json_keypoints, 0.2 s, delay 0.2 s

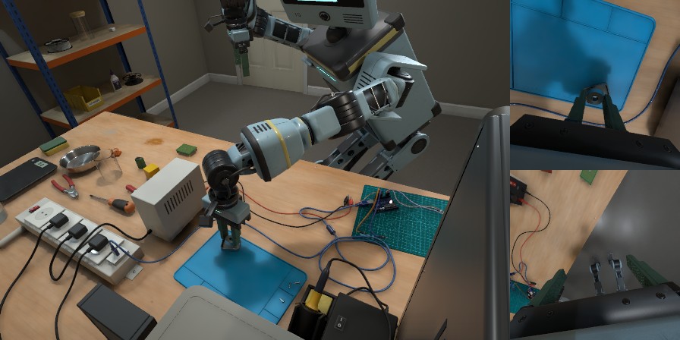R 498 25 301, 0 0 -100, 0 -100 0, 110. L 669 497 44, 6 5 -100, 64 -77 0, 29. Camera 676 1013 649, -14 -77 -62, -96 25 -10
{"right": {"points": [497.7, 25.1, 421.3, 497.7, 90.1, 301.3, 497.8, -39.9, 301.3]}, "left": {"points": [662.4, 491.3, 164.0, 684.8, 478.0, 44.3, 653.5, 515.9, 44.3]}}

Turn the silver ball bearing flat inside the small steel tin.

{"right": {"points": [497.7, 25.0, 421.3, 497.7, 90.0, 301.3, 497.9, -40.0, 301.3]}, "left": {"points": [662.4, 492.3, 164.0, 679.2, 474.1, 44.4, 661.9, 517.0, 44.3]}}
